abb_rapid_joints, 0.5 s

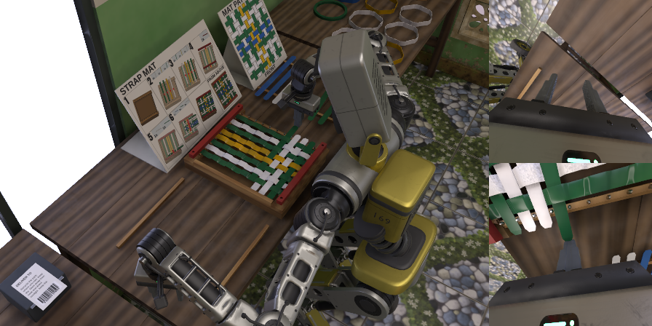R joints 94 54 -83 129 -81 97 -16, 330 -178 52, 0 0 -100, 100 3 0, 0. L joints 110 104 -85 104 91 -116 -62, 257 537 106, 0 0 -100, 88 48 0, 50. Torso joints 234. Base. Camera -202 878 1206, 38 -53 -76, -82 -58 0
T_ROB_R: MoveAbsJ [94.3,53.5,-83.0,129.1,-81.5,96.7,-15.6], vmax, fine, tool0;
T_ROB_R: g_MoveTo 0.0;
T_ROB_L: MoveAbsJ [110.4,104.5,-84.7,103.8,91.3,-115.7,-61.7], vmax, fine, tool0;
T_ROB_L: g_MoveTo 49.7;
Set_torso [234.2];
Set_base [0.0,0.0,0.0];

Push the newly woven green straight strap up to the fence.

T_ROB_R: MoveAbsJ [94.2,50.9,-83.1,128.7,-81.6,96.4,-13.4], vmax, fine, tool0;
T_ROB_R: g_MoveTo 0.3;
